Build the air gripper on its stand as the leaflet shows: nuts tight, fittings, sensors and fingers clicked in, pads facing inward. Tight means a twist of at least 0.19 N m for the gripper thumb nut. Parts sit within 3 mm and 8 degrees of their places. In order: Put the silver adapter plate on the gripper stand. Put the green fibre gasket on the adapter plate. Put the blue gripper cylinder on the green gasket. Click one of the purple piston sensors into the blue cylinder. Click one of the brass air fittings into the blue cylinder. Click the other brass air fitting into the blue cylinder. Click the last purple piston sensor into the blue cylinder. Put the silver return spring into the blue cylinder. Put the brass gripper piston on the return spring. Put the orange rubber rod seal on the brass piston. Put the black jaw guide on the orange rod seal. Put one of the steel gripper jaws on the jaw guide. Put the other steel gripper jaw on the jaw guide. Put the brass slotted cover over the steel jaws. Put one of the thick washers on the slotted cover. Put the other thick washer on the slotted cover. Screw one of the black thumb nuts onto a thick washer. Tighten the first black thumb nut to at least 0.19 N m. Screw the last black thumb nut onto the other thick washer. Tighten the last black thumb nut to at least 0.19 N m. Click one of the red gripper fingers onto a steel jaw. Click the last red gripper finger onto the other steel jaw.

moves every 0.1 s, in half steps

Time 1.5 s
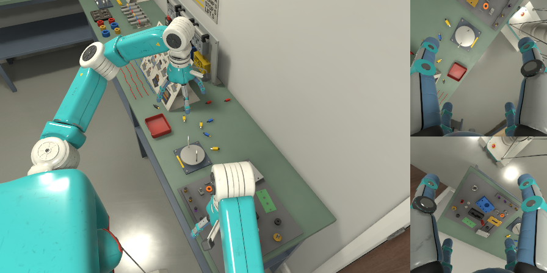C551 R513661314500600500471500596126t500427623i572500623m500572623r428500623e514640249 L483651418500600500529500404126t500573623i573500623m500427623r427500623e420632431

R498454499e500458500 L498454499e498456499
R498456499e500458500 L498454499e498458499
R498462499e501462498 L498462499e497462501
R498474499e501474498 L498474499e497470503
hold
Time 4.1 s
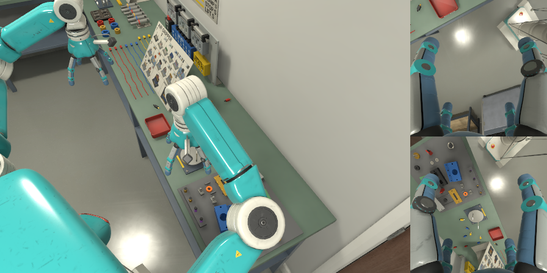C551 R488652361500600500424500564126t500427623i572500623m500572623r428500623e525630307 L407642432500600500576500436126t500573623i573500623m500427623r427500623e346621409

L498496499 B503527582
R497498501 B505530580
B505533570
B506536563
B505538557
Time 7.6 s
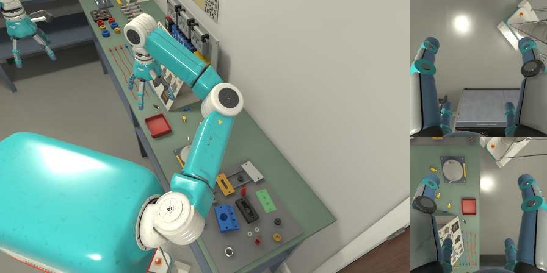C551 R459652420500600500405500532126t500427623i572500623m500572623r428500623e513630384 L358642457500600500595500468126t500573623i573500623m500427623r427500623e310621413

B498533467
B499532477
B499530490
L495496496
R496496494
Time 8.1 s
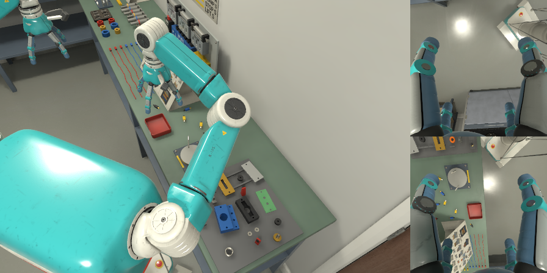C551 R465652416500600500408500539126t500427623i572500623m500572623r428500623e516630375 L366642460500600500592500461126t500573623i573500623m500427623r427500623e315621420

L497496497
hold
hold
hold
hold
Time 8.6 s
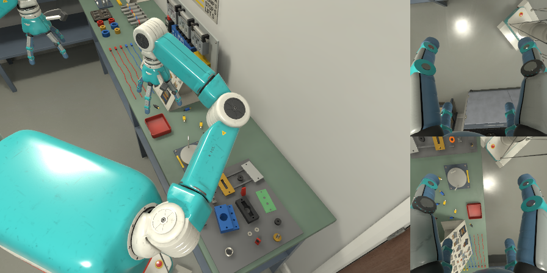C551 R465652416500600500408500539126t500427623i572500623m500572623r428500623e516630376 L366642460500600500592500461126t500573623i573500623m500427623r427500623e315621420

R499496497
hold
R500498500t500503500i497500500m500497500r503500500 B500500500
R505502498500502500500t500512500i489500500m500489500r511500500 L509498500500492500500
R513510495500506500500t500512500i488500500m500488500r512500500e517498492 L522500499499482497500e512486503
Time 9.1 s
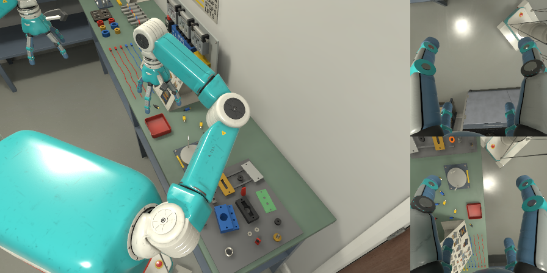C551 R465653416500600500408500539122t500432624i568500624m500568624r432500624e516630376 L366642460500600500593500464126t500573623i573500623m500427623r427500623e315621420

R525518498500510500500t500510499i490500499m500490499r510500499e529494484 L548504506496468494500e524474504
R533524499500512500500t500506499i490500499m500490499r510500499e534492482 L569504511494452493500e540468509
R537528501500516500500t500505500i489500500m500489500r511500500e537490477 L588506509492438494500e553476519
R539532500500518500500t500505500i495500500m500495500r505500500e538484473 L597508504490430493500e558488526
R547542497500522500500t500506500i495500500m500495500r505500500e542486469 L603512504488426492500e566498529
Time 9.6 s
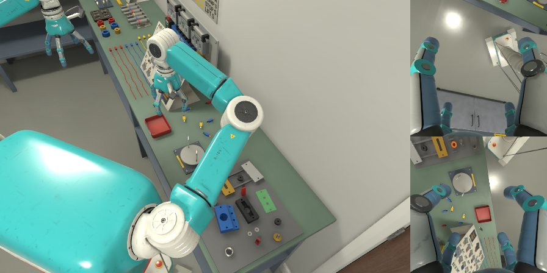C551 R474661417500600500414500550093t500445623i552500623m500552623r448500623e525628370 L386645462507600495599494511126t500573623i573500623m500427623r427500623e327615424

R556550497500524500500t500503501i496500500m500496500r504500500e547500468 L604510507488426492500e572498525
R561554496500526500500t500510500i476500497m500476497r524500497e546518470 L607512510485426493500e577498523
R561554496500526500500t500502500i499500500m500499500r501500500e545528472 L607514510483426494500
R560554498500526500500t500506500i494500500m500494500r506500500e540530474 L605512510482426496500
R558554497500526500500t500498500i510500501m500510501r490500501 L604510511481426498500
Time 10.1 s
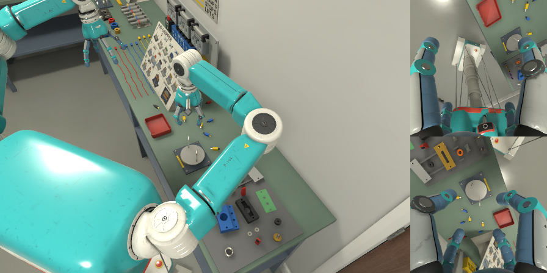C551 R490676416500600500428500570076t500453623i542500623m500542623r458500623e537632362 L416649465517598488568497573126t500573623i573500623m500427623r427500623e349615430

R559554496500526500500 L603512511478428499500
R562556495500526500500 L594518509478432499500
R559556496501526498500 L576526507483442499500
R554554496501526498500 L554534507485456500500
R556554492500526500500 L529544504487470499500
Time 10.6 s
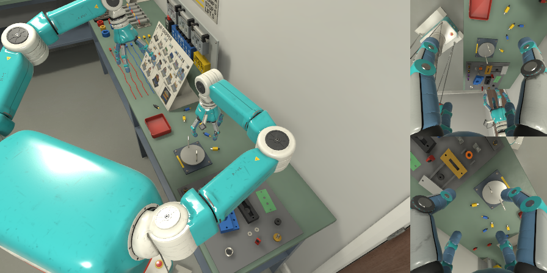C551 R506692416500600500448500585083t500451623i548500623m500548623r452500623e545640355 L439656467526595482518513598126t500573623i573500623m500427623r427500623e370619431

R561554492500526500500 L511552500492482499500
R562554495500528500500 L500560500496488498500
R560552498500528500500 L495562498496490498500
R557554499503526499500 L495564498495492498500
R560558498501526498500 L496564498496492498500
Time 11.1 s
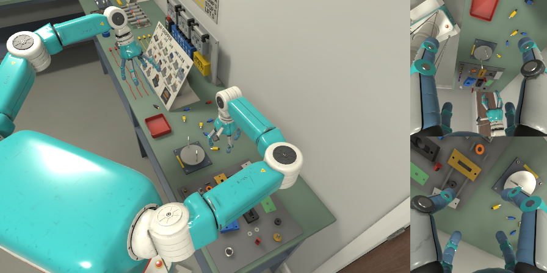C551 R523708415500600500471500596084t500451623i548500623m500548623r452500623e551648348 L440673468529593480505519598126t500573623i573500623m500427623r427500623e367628434

R564558500500526500500 L497564497496492498500
R562554504500526500500 L497564497496492498500
R560552503501526498500 L497564497495492498500
R556552501501526498500 L497562497495492498500
R555554498502524501500 L499562497496492498500
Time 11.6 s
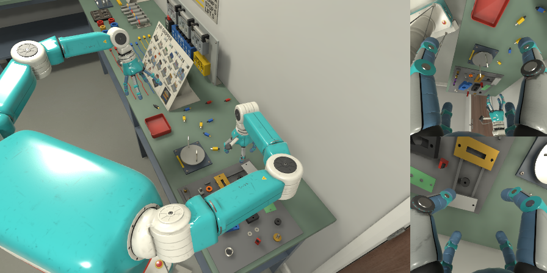C551 R540724415500600500496500600084t500451623i548500623m500548623r452500623e552656345 L440691468533592478498523597126t500573623i573500623m500427623r427500623e364637437

R556552497502524501500 L503562499496492500500
R553548495501524498500 L503560499494492499500
R547546497501522498500 L501562498495492498500
R537538497500516500500 L496564498496492498500
R526528496500512500500 L495562496496492498500
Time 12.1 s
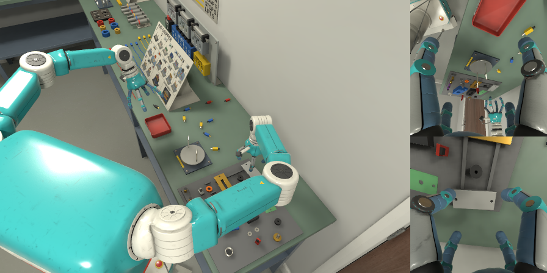C551 R553737415500600500516500599084t500451623i548500623m500548623r452500623e551664345 L440709468535591477491528596126t500573623i573500623m500427623r427500623e364647437

R518522495500510500500 L497556497496492498500
R512516497 L497548497496494500500
R507510499501502498500 L499534497497496501500
R503506497501502498500 L501520498498496499500
R502502496 L501508498
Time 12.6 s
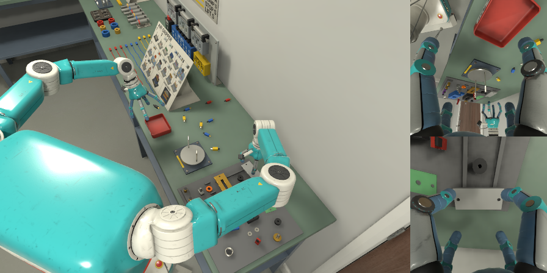C551 R556742414500600500521500598084t500451623i548500623m500548623r452500623e550666345 L440721467537590475486531594126t500573623i573500623m500427623r427500623e365654437

R501498498
hold
L498498499
hold
hold
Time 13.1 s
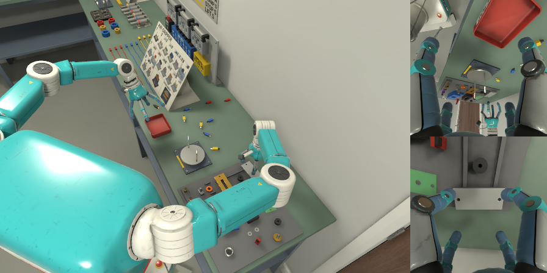C551 R557742414501600500521500598084t500451623i548500623m500548623r452500623e550667345 L440722467537590475486532594126t500573623i573500623m500427623r427500623e365655437

R499494497 L499494497
hold
R499494497 L499494497
hold
hold
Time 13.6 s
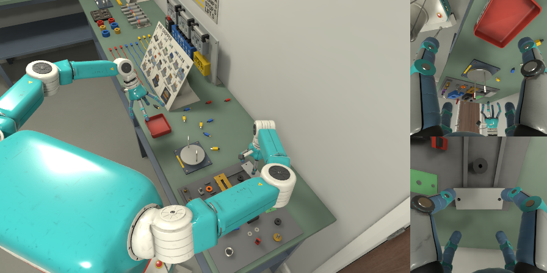C551 R556742414501600500521500598084t500451623i548500623m500548623r452500623e550666345 L440721467537590475486532594126t500573623i573500623m500427623r427500623e365654437

hold
R499510497
R499524497
R500544500
R503558503501498503500
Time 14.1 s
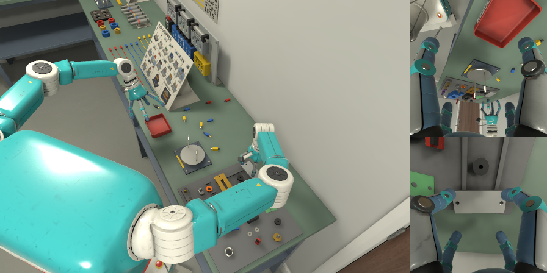C551 R557747414501600500521500598084t500451623i548500623m500548623r452500623e549670346 L440721467537590475486531594126t500573623i573500623m500427623r427500623e365654437

R502558501
R501546498500500500500
R501528498
R501514498
R501504498
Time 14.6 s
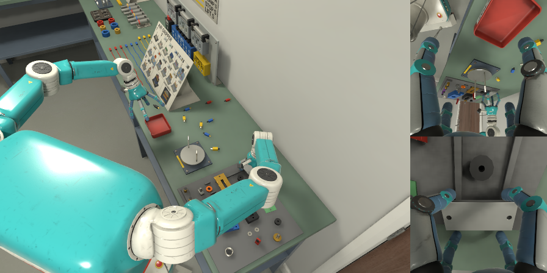C551 R557758415499600500521500598084t500451623i549500623m500548623r452500623e544676349 L440721467537590475486531594126t500573623i573500623m500427623r427500623e365654437

hold
hold
R496502498t500508500i491500501m500492500r508500500
R496502500t500512500i487500501m500488500r512500500
Rt500512500m500488500r512500500
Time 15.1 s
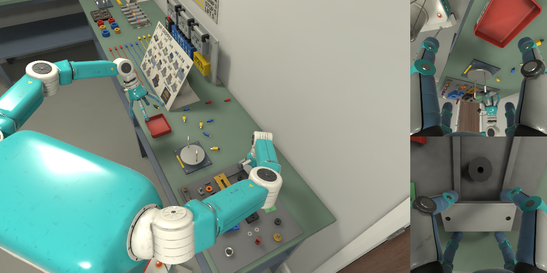C551 R557758415499600500520500598074t500455624i547500623m500543623r458500623e544676349 L440721467537590475486531594126t500573623i573500623m500427623r427500623e365655437

Rt500502500i495500500m500498500r502500500
Rt500507499i490500499m500494499r505500499
Rt500511497i484500497m500488497r511500497
Ri484500498
Rm500488497
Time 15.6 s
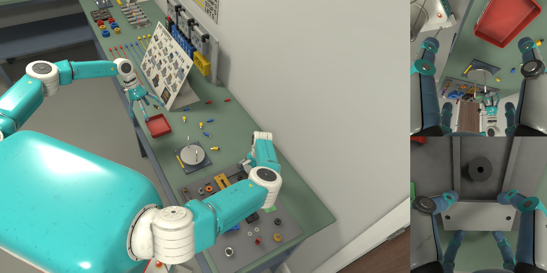C551 R557758415499600500520500598072t500455623i542500622m500540623r463500623e544677349 L440721467537590475486531594126t500573623i573500623m500427623r427500623e365655437

R499500497
R496494498
R491486500e504486502 L498496499
R474468508
R453452516501502498500
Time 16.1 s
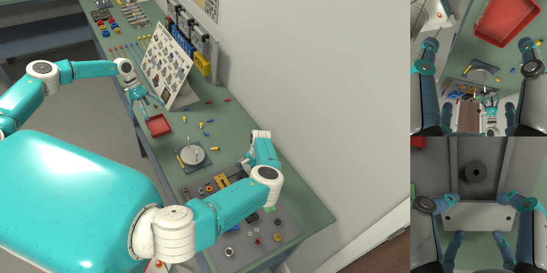C551 R554756416499600500521500598069t500457622i541500623m500539623r462500623e545674349 L440721467537590475486532594126t500573623i573500623m500427623r427500623e365654437

R427448522500504500500
R407448527500504500500t500508499r511500498
R392444531500504500500
R387442533500506500500e477474538
R385446532e469474545
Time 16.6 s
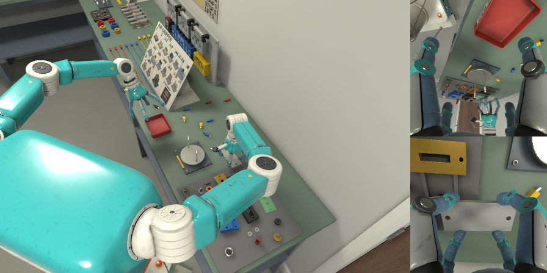C551 R529742424500600500525500597069t500457623i541500623m500539623r462500623e542668355 L440721467537590475486532594126t500573623i573500623m500427623r427500623e365654437

R388452531499504502500
R387450533499504502500
R387448533501504503500
R402460529501504503500
R421478524
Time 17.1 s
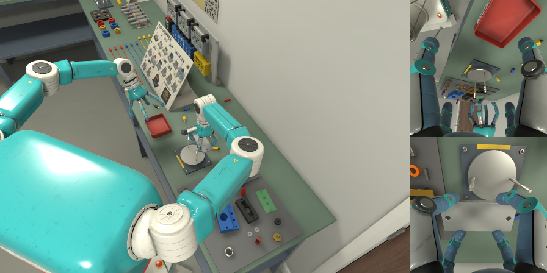C551 R500730433498600500528500596069t500457623i541500623m500539623r463500623e530664368 L440721467537590475486532594126t500573623i573500623m500427623r427500623e365654437

R444496517500502500500
R465506511i488501498m499489498r510501498
R483508503
R494504499i488501498m499489498r510501498
R499502497i488501498m499489498r510501498
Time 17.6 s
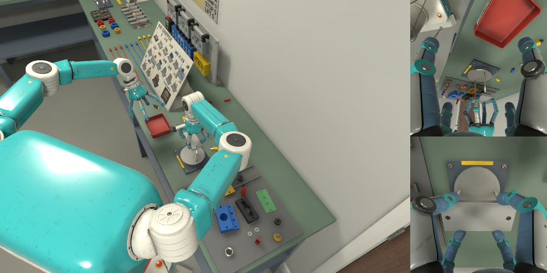C551 R491731436498600500529501596069t500457623i541500623m500539623r462500623e523665372 L440721467537590475486532594126t500573623i573500623m500427623r427500623e365654437

Ri488501498m499489498r510501498
Ri488502498m499489498r510502498
Ri488502498m499489498r510502498
Ri488502498m498489498r510502498
R501496494503500499500i488502498m498489498r510502498
R498498490503498499500i488502498m498489498r510502498
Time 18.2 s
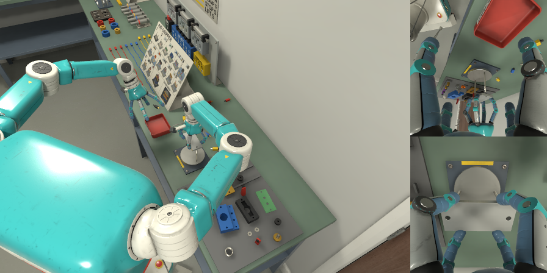C551 R491732436499600501529499596069t500457623i541500623m500539623r462500623e524665372 L440721467537590475486532594126t500573623i573500623m500427623r427500623e365654437

R500504491503498499500i488502498m498489499r510502498
R500508496i488502498m498489499r510502498
R499510497i488502498m498489498r510502498e497500501
R496510498i488502498m498489498r510502498
R496504498i488502498m498489498r510502498
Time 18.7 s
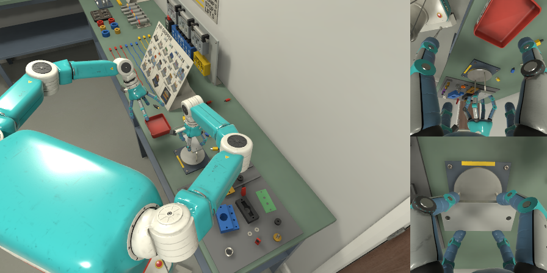C551 R491734435499600502528498596069t500457623i541500623m500539623r462500623e524665371 L440721467537590475486532594126t500573623i573500623m500427623r427500623e365654437

Ri488502498m498489498r510502498
Ri488502498m498489498r511502498
Ri488502498m498489498r511502498
R500498496i488502498m498489498r511502498
R499504493508500497500i488502498m498489498r511502498
R500510491515500496500i488502498m498489498r511502498
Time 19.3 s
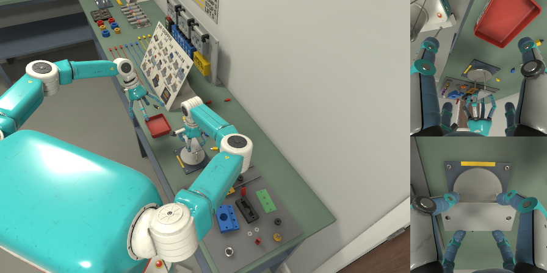C551 R491735435500600504528496596069t500457623i541500623m500539623r463500623e525666371 L440721467537590475486532594126t500573623i573500623m500427623r427500623e365654437

R500512491511500496500i488502498m498489498r511502498
R499514493i488502498m498488498r511502498
R498516495i488502498m498488498r510503498
R498516495i488503497m498488497r509503498
R498512495497500503500i488503498m498488498r510503498
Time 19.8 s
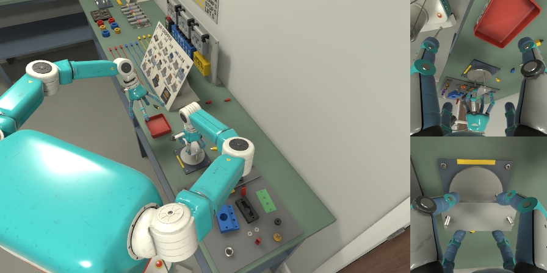C551 R491739435502600509528491596069t500458623i541500623m500539623r462500623e526668369 L440721467537590475486532594126t500573623i573500623m500427623r427500623e365654437

R500508496492500503500i488503498m497488498r510503498
Ri488503498m497488498r511503498
R498500495i488503498m497488498r510503498
Ri488503498m497488498r511503498
Ri489503498m497488498r510503498
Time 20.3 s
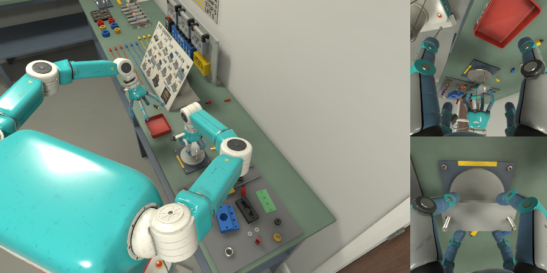C551 R491741435500600506528494596069t500458623i541500622m500540623r462500623e524669370 L440721467537590475486532594126t500573623i573500623m500427623r427500623e365654437

R498500495t500507500i489503498m497487498r510503498
R499506497495500502500i489503498m497487498r510503498
R501516498492500503500i489503498m497487498r510503498
R501530498493500501500i489503498m497487497r512503497
R501540498i489503498m497488497r512503497
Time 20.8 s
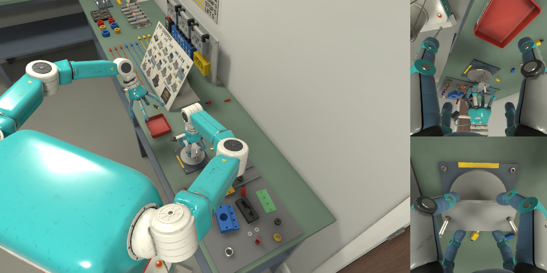C551 R491745435499600502528499596069t500457623i541500622m500539623r463500623e521672371 L440721467537590475486532594126t500573623i573500623m500427623r427500623e365654437

R502542501i489503498m497488498r512503498
R502540501i489503498m497488498r511503498
R500530500i489503498m497488498r511503498
R500518500i489503498m497488498r511503498
Ri489503498m497488498r511503498
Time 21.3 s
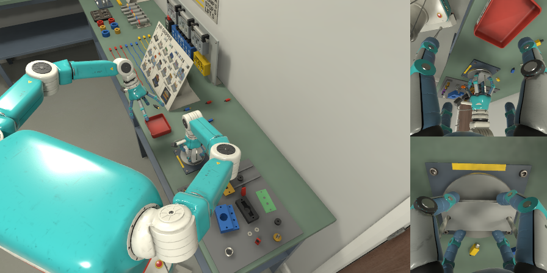C551 R491755435499600501528499596069t500457623i541500622m500539623r463500623e517677371 L440721467537590475486532594126t500573623i573500623m500427623r427500623e365654437

R501500498i489503498m497488498r511503497
Ri489503498m497488498r511503497
Ri489503498m497488498r511503497
Rt500506499i491502498m498491498r508502498
R499496497t500502500i497501500m499497500r503501500
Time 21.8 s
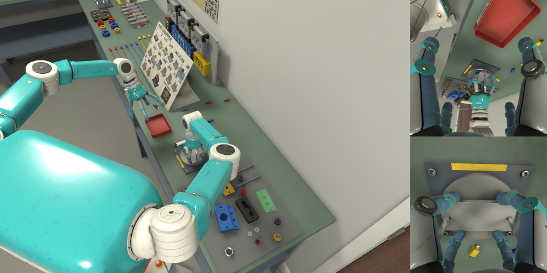C551 R491755435499600501528499596069t500457623i541500622m500539623r463500622e517677371 L440721467537590475486532594126t500573623i573500623m500427623r427500623e365654437

Rt500499500i501500500m500501500r499500500
R498496499t500498500i502500500m500502500r498500500
Rt500497500i503500500m500503500r497500500
Rt500496500i504500500m500504500r496500500
Rt500495500i505500500m500507500r491500500
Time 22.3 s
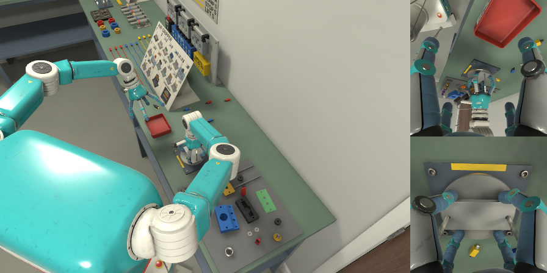C551 R491755436499600501528499596076t500453623i545500623m500543623r459500623e517677371 L440721467537590475486532594126t500573623i573500623m500427623r427500623e365654437

R499496497t500498500i503500500r493500500
Rt500501500m500503500
Rm500501500
R499496497
R497492497
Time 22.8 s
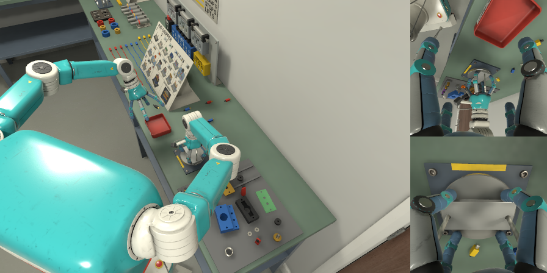C551 R491755435499600501528499596082t500452623i547500623m500547623r453500623e517677371 L440721467537590475486532594126t500573623i573500623m500427623r427500623e365654437

R497484497
R497464497
R497442497e523466502
R497422497e528454501
R496412494e526452501
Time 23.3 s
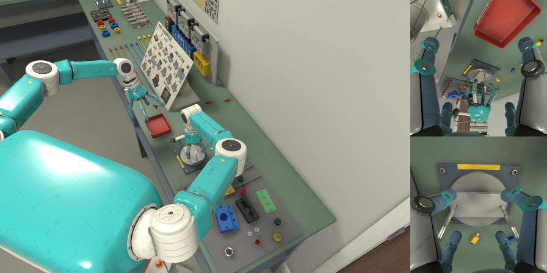C551 R490743435499600502528499596082t500452623i547500623m500547623r453500623e522670371 L440721467537590475486532594126t500573623i573500623m500427623r427500623e365654437

R500418496
R503436497
R503466497
hold
R498496499
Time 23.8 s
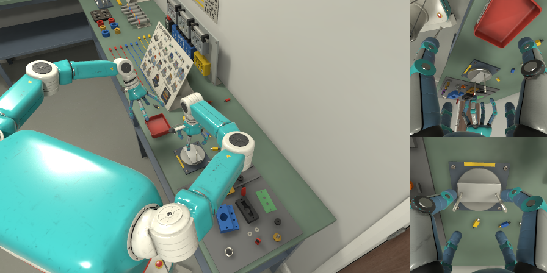C551 R491730434499600501528499596082t500452623i547500623m500547623r453500623e525664371 L440721467537590475486532594126t500573623i573500623m500427623r427500623e365654437

hold
Ri501500501
Rt500496501i506500501m500504501r492500501
Rt500488502i520500500m500512502r477500499
Rt500483501i538500492m500520501r466500494
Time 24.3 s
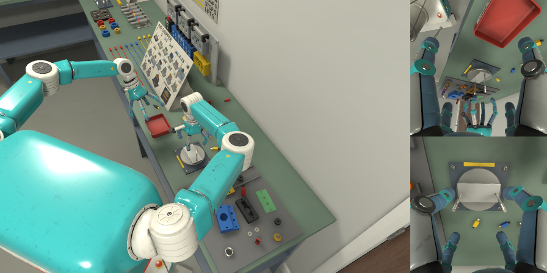C551 R490730435499600501528499596092t500447625i555500624m500552624r444500624e525663371 L440721467537590475486532594126t500573623i573500623m500427623r427500623e365654437

R499498497t500482499i536500489m500520499r467500491
Rt500487498i525500488m500514498r473500487
Rt500492498i512500492r484500489
Ri508500494r494500495
Rr497500497
